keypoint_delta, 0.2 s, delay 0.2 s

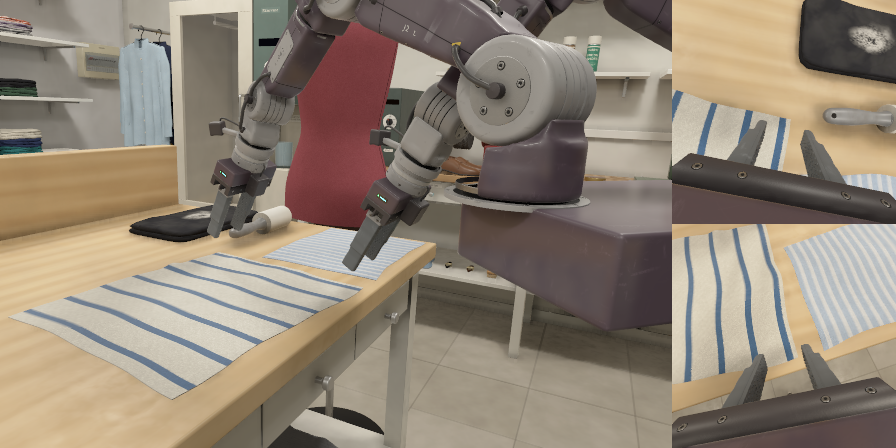R 49 230 776, -38 87 31, 55 -6 83, 50. L -203 230 946, -35 89 29, 55 -5 83, 50. Camera 1154, 1 22 97, 100 -4 0

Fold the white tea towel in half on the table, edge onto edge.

R498504504500500497500502497 L499506500497500500498498499
